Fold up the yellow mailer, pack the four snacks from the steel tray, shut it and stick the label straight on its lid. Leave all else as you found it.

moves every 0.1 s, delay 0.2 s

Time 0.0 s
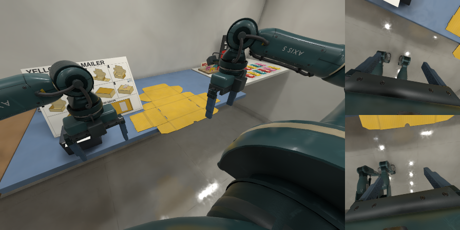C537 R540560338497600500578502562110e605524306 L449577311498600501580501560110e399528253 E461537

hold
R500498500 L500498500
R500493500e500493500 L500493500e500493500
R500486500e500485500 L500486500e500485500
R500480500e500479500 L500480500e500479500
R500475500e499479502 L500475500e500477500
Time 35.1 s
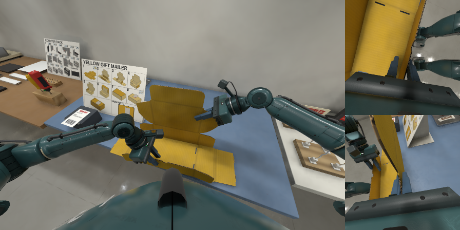C545 R522589339421559518524503597003e617566273 L483622304542590493477502403022e392574281 E500545

L468475522483472500500
R500501500 L468489528477463499495
R500501501500499499500 L469496530475461499500e490491493
L470498529474460500497
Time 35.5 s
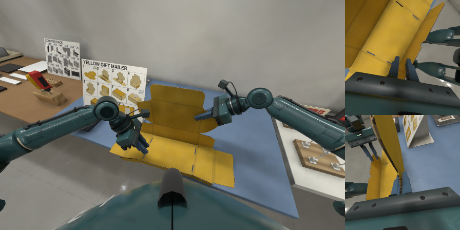C545 R522589339421559518525503597003e617566273 L472609312545589489507485401014e386567279 E500545

L471498528475460500500
L471498529476461499500
L471499531476461499500
L478502539482465495496
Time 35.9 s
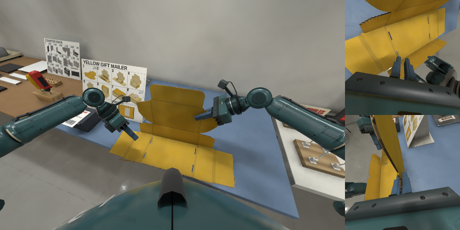C545 R522589339421559518524503597003e617566273 L460607324554583486557452434011e382565277 E500545

L492508550495475488500
L505516556506484484495
L514522556513490484500e524522514
L523531542513495488500
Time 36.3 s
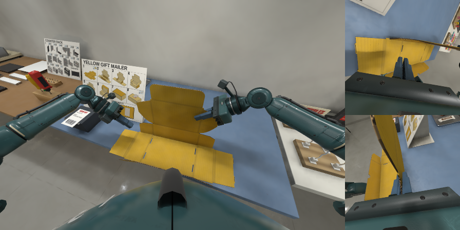C545 R522589339421559518524503597003e617566273 L453609344568573497570434474000e384566277 E500545

L532541521508498494500
L526538498503499497500
L505519479502500498500
R500500499 L492504468503500502500
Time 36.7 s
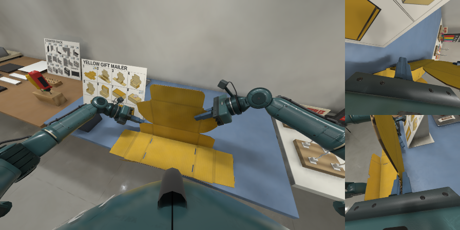C545 R522589339421559518524503597003e617566273 L463623358578562511562427471000e395576283 E500545

L494500464504499508500
L504500465504498514500
L511501469504497518500
L516500474503497521500
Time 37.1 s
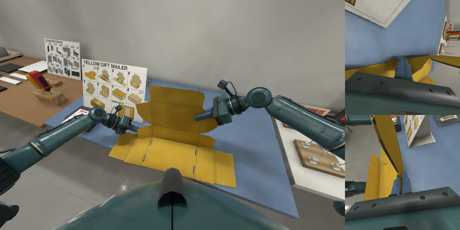C545 R521589338421559516523504597003e617567273 L461626345573566515567433469000e388578273 E500545

L518500480502498522500e502487515
L520500486502498522500e513494523
L522500490502497523500
L526500495502497522500
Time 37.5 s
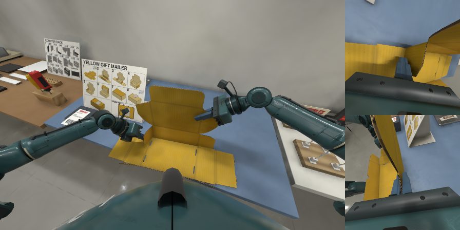C545 R522589338421559516523504597003e617566273 L468626335549585521585458469000e384572273 E500545

L531500501502497522500
L533500509501497519500
L532499518500498513500
L524499518499499508500
